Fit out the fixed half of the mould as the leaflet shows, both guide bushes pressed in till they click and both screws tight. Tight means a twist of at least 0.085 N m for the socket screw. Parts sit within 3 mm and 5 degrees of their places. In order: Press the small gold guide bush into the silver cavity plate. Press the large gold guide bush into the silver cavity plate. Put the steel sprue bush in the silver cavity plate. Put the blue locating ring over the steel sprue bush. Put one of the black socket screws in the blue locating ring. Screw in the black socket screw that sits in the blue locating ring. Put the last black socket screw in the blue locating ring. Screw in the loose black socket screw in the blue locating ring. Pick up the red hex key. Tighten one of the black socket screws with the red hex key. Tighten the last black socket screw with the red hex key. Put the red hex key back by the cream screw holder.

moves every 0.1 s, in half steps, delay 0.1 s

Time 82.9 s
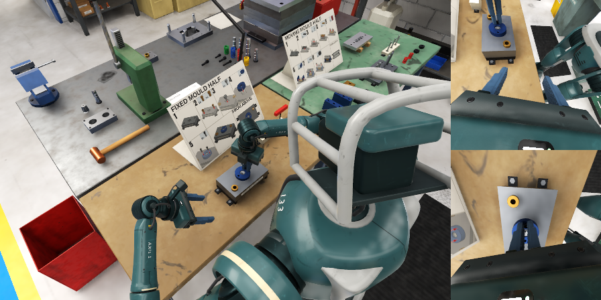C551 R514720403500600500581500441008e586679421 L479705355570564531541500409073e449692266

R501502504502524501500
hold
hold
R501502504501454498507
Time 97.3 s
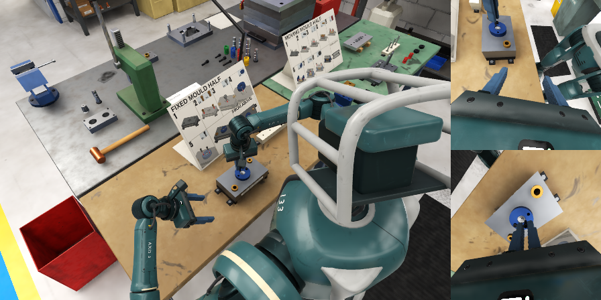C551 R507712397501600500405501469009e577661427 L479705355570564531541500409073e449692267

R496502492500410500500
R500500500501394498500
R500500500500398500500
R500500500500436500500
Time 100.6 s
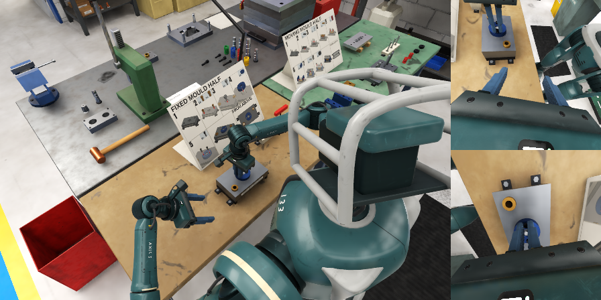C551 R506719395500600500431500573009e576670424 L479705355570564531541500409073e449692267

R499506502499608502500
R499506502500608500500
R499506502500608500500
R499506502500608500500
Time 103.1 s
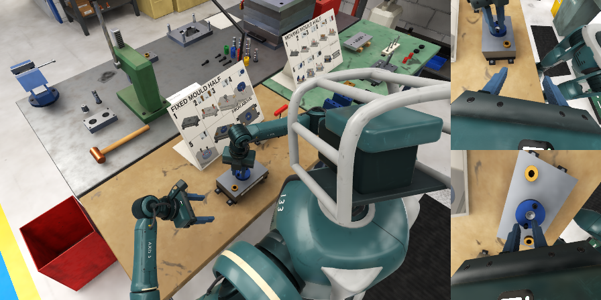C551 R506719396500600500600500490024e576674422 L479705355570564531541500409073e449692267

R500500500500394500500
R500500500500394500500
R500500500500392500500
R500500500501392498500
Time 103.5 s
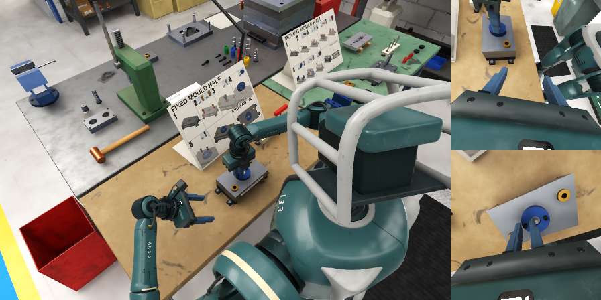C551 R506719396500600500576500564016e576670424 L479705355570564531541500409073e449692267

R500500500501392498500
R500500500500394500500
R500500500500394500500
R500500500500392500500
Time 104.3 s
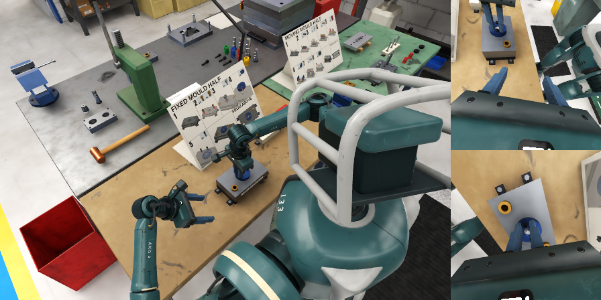C551 R506719395500600500426500568016e575661427 L479705355570564531541500409073e449692267

R500500500501392498500
R500502500501394498500
R500500500500394500500
R500500500500392500500
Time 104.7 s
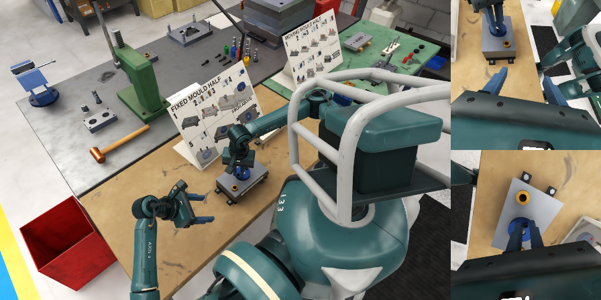C551 R506719396500600500400500495016e574658428 L479705355570564531541500409073e449692267

R500500500501392498500
R500500500501392498500
R500500500501392498500
R499500502500392500500
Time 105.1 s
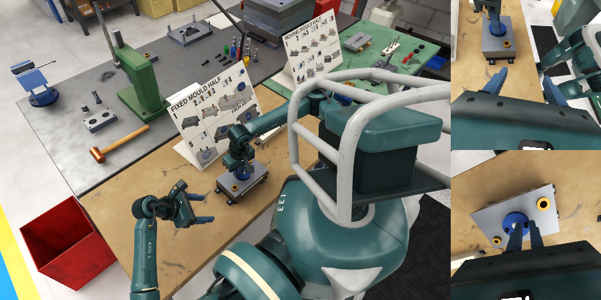C551 R506719395500600500427500432016e574656428 L479705355570564531541500409073e449692267

R500500500500392500500
R500500500500400500500
R500500500501438498500
R500500500501478498500
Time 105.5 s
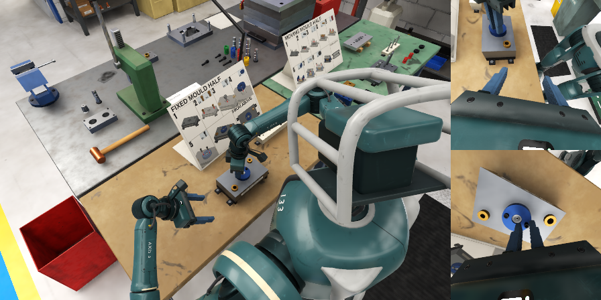C551 R506719396500600500502500400016e573653429 L479705355570564531541500409073e449692267

R500500500500496500500
hold
hold
R500500500500546500491e500498500
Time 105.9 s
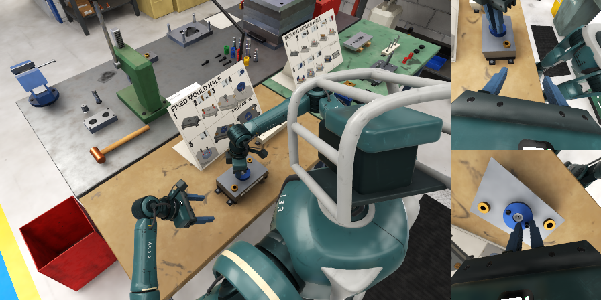C551 R506719396500600500507500400016e573653429 L479705355570564531541500409073e449692267

R500500500500590500500
R500502500500606500500
R499502504500608500500
R499502502499608502500
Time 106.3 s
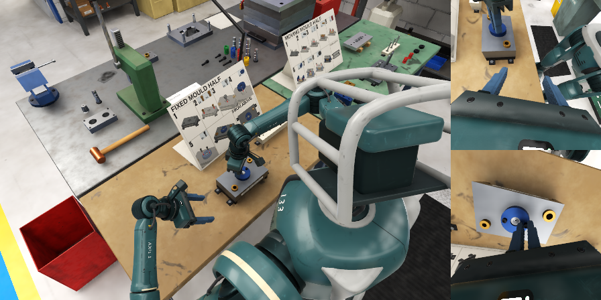C551 R506719395500600500456500410008e573654428 L479705355570564531541500409073e449692266

R499502502499608502497
R501502503500608500500
R501502503500608500500
R501502503500608500500
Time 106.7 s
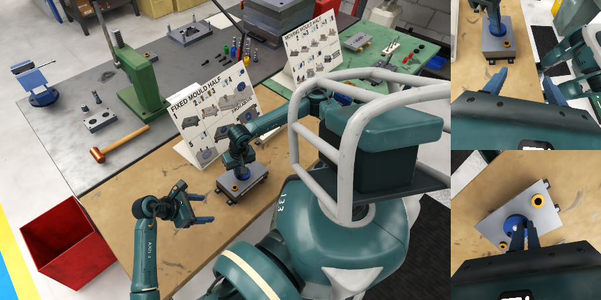C551 R506719395500600499402500478008e574658428 L479705355570564531541500409073e449692266

R499502502500608500500
R499502502500608500500
R501502503500608500500
R501502503502608501500
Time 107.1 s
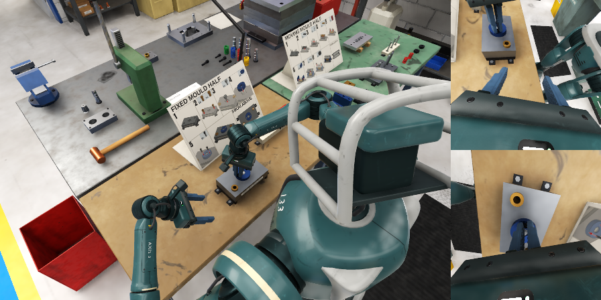C551 R506719395500600499416501555008e575662427 L479705355570564531541500409073e449692266

R501502503502608501500
R501502504500608500500e503508499
R501502504499608502500
R501502504502608501500
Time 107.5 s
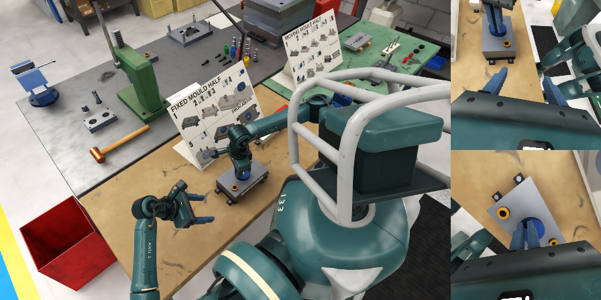C551 R506719395500600499471501596008e575664426 L479705355570564531541500409073e449692266

R501502504502608501500
R501502504500608500500
R501502504500608500500
R501502504502608501500
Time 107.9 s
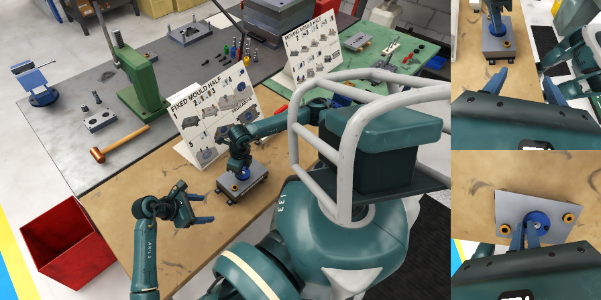C551 R506719395500600499549501587008e576667425 L479705355570564531541500409073e449692267

R501502504502608501500
R501502504500608500500
R501502504500608500500
R501502504502608501500
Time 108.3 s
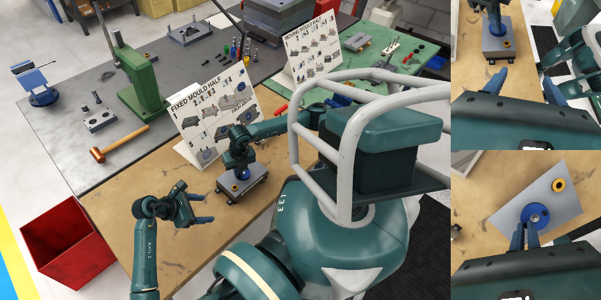C551 R506719395500600499599501516008e576673423 L479705355570564531541500409073e449692267

R501502504502608501500
R501502504500608500500
R501502504500602500500
R501502503500564500500
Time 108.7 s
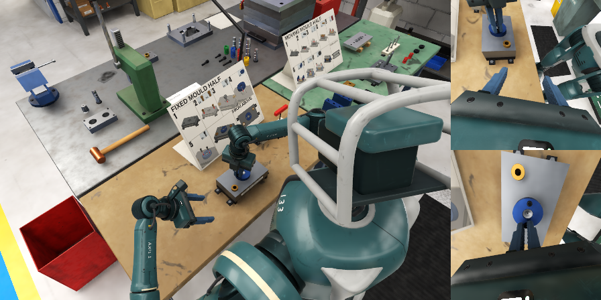C551 R506719395500600500586500449008e576677421 L479705355570564531541500409073e449692267

R501502503501524498500
hold
hold
R501502504502454501508
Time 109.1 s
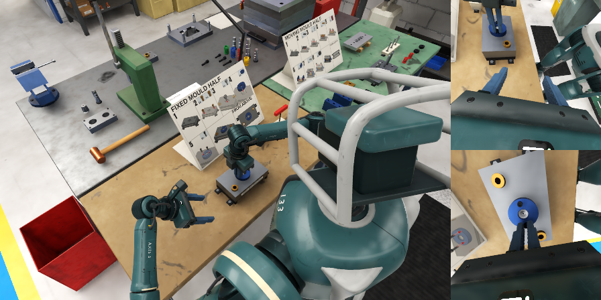C551 R506719395500600500568499426008e576679420 L479705355570564531541500409073e449692267

R501502504502410501500
R502502501501392498500
R501500498501390498500
R500500500500390500500
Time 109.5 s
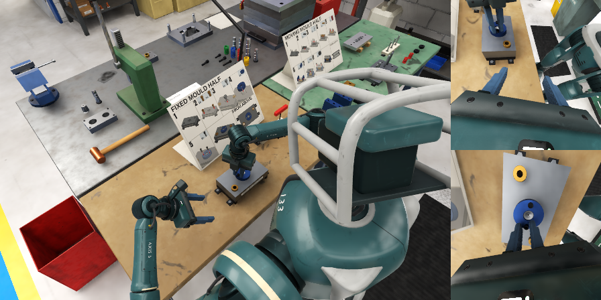C551 R506719396500600500595500469016e576675422 L479705355570564531541500409073e449692267

R500498500500392500500
R500498500500392500500
R500500500500392500500
R500500500500392500500
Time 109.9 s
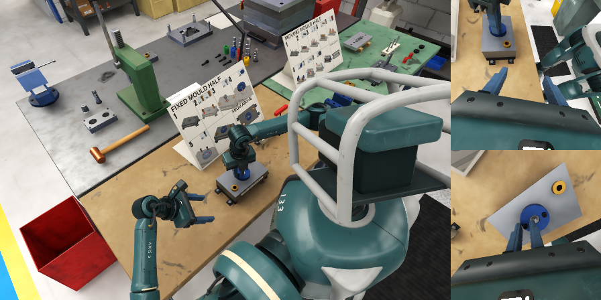C551 R506719396500600500583500556016e576669424 L479705355570564531541500409073e449692267

R500500500501392498500
R498500499501392498500
R498500499500392500500
R500500500500392500500
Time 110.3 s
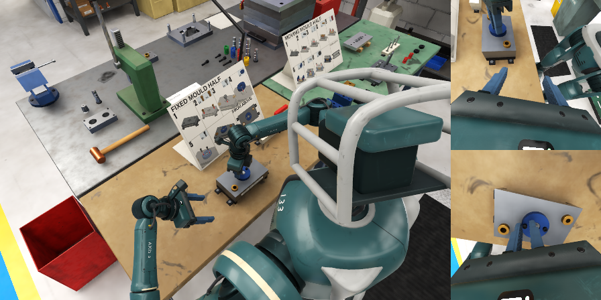C551 R506719396500600500517500599016e575666426 L479705355570564531541500409073e449692267

R500500500500392500500
R500500500501392498500
R500500500501392498500
R500498500500394500500
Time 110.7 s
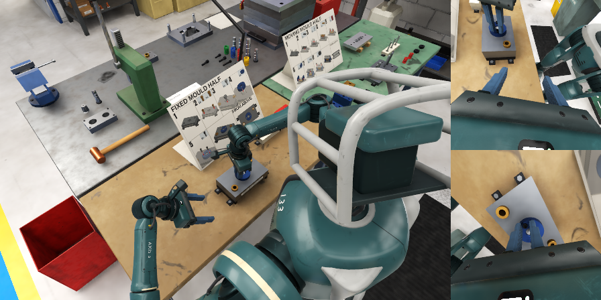C551 R506719396500600500449500586016e575663427 L479705355570564531541500409073e449692267

R500500500500394500500
R500500500500392500500
R500500500501392498500
R500498500501392498500
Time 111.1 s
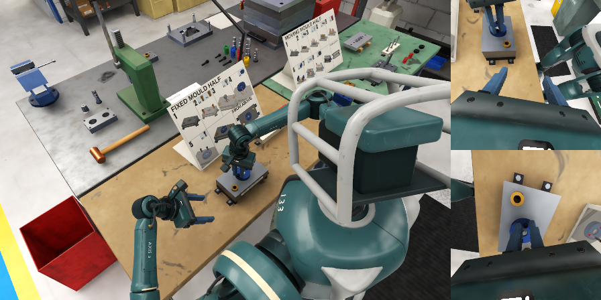C551 R506719396500600500403500524016e575660427 L479705355570564531541500409073e449692267

R500500500500392500500
R500500500500392500500
R500500500501392498500
R498500499501392498500
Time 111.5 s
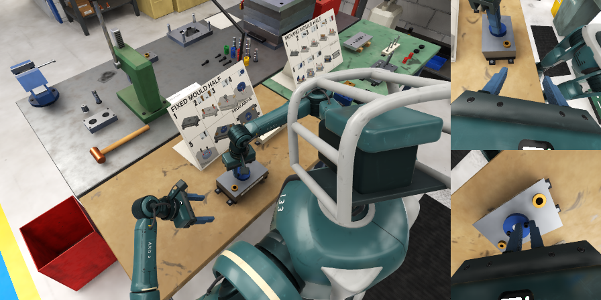C551 R506719396500600500421500439016e574656428 L479705355570564531541500409073e449692267

R500500500500392500500
R500500500500392500500
R500500500500398500500
R500500500501436498500
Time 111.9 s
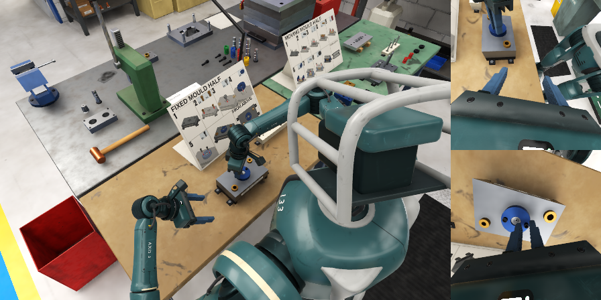C551 R506719396500600500479500402016e574654428 L479705355570564531541500409073e449692267

R500500500500476500500
R500500500500496500500
hold
R500500500500508500491
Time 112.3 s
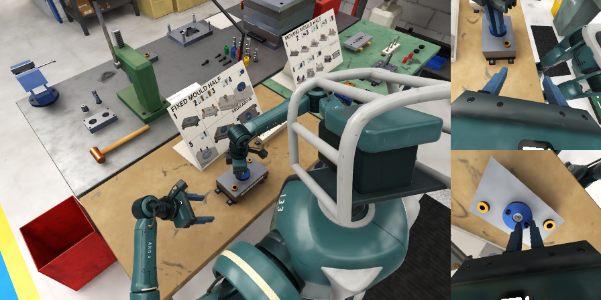C551 R506719396500600500508500400016e573653429 L479705355570564531541500409073e449692267

R500500500500546500500
R499500502500586500500e500502500
R499500504500604500500
R499500502500608500500
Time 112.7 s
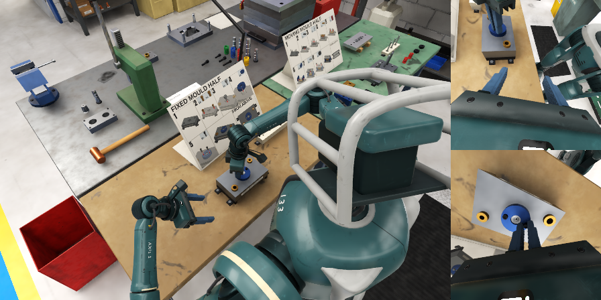C551 R506719395500600500476500403009e573654428 L479705355570564531541500409073e449692267

R499500502502608501497
R501500503502608501497
R501500503499608502497
R499500502499608502497
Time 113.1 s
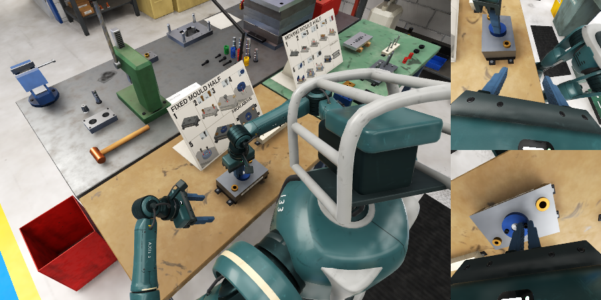C551 R506719395501600500414500449009e574656428 L479705355570564531541500409073e449692267

R499500502500608500497
R499500502500608500500
R501500503500608500500
R501500503501608503500
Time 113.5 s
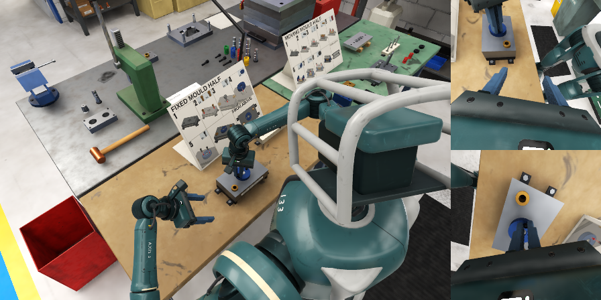C551 R506719395500600499407501536009e575660427 L479705355570564531541500409073e449692267

R499500502502608501500
R499500502500608500500
R499500502499608502500
R499500504499608502500
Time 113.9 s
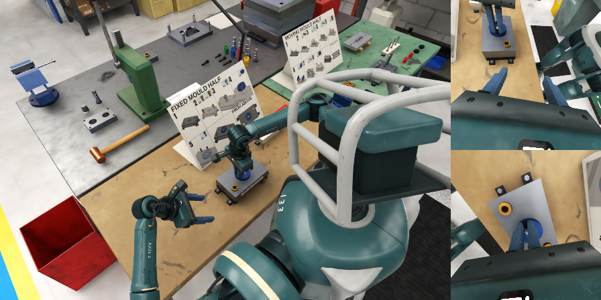C551 R506719395500600500452500588009e575663427 L479705355570564531541500409073e449692267

R499500504500608500500
R499500504502608501500
R501500504502608501500
R501502504502608501500
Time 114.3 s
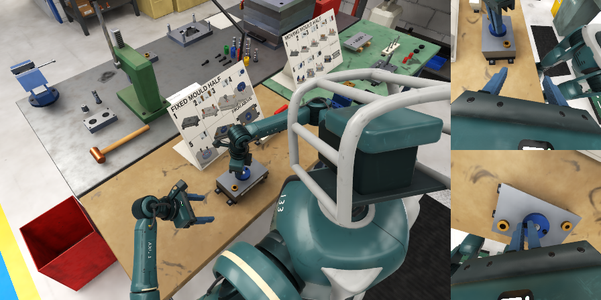C551 R506719395500600499529500596009e576667425 L479705355570564531541500409073e449692267

R501502504502608501500
R501502504502608501500e502514494
R501502504500608500500
R501502504500608500500
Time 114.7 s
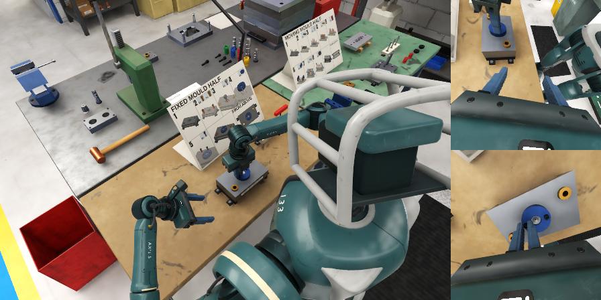C551 R506719395500600500589500545008e576671424 L479705355570564531541500409073e449692267

R501502504502608501500
R501502504502608501500
R501502503500608500500
R501502503500600500500
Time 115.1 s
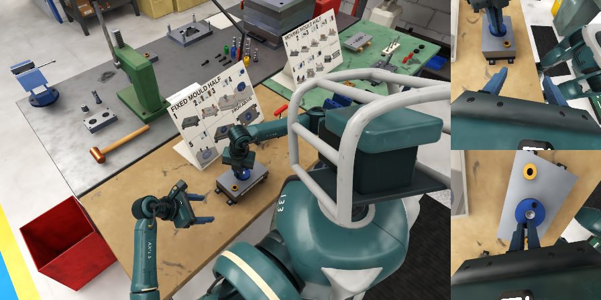C551 R506719395500600500595500468008e576675422 L479705355570564531541500409073e449692267

R501502503502564501500
R501502503502524501500
hold
hold
